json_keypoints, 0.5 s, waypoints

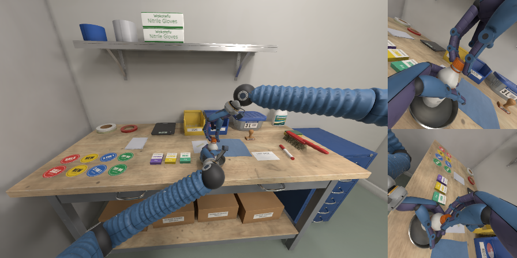R 699 -156 138, 1 0 -100, 42 91 0, 22, tips 14 26 146, 25 63 142, 6 62 142, -9 36 58. L 714 -185 60, 67 -70 -26, -72 -69 0, 23, tips 15 -19 147, 22 -62 140, 6 -52 141, -11 -63 137. Camera 160 -10 442, 90 -7 -42, -7 -100 1
{"right": {"points": [697.5, -155.5, 258.0, 689.8, -174.6, 138.0, 707.6, -136.7, 138.1], "thumb": [14.2, 25.5, 145.6], "index": [24.5, 62.5, 142.2], "middle": [5.5, 62.4, 142.0], "ring": [-8.9, 35.8, 57.9]}, "left": {"points": [633.5, -101.7, 90.8, 698.3, -200.2, 59.7, 729.2, -170.5, 59.7], "thumb": [14.7, -19.4, 146.8], "index": [22.5, -62.5, 139.8], "middle": [5.6, -52.1, 140.8], "ring": [-10.6, -62.9, 136.5]}}

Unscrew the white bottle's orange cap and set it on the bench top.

{"right": {"points": [702.7, -154.1, 258.1, 708.8, -166.0, 138.1, 697.0, -142.2, 138.0], "thumb": [17.1, 57.6, 141.7], "index": [21.1, 46.1, 136.0], "middle": [5.9, 46.7, 135.4], "ring": [-8.9, 35.8, 57.8]}, "left": {"points": [633.4, -101.0, 90.6, 703.1, -194.5, 58.8, 723.4, -175.2, 59.0], "thumb": [13.1, -37.2, 145.8], "index": [21.5, -54.5, 138.8], "middle": [5.5, -47.0, 138.8], "ring": [-10.3, -59.1, 135.0]}}
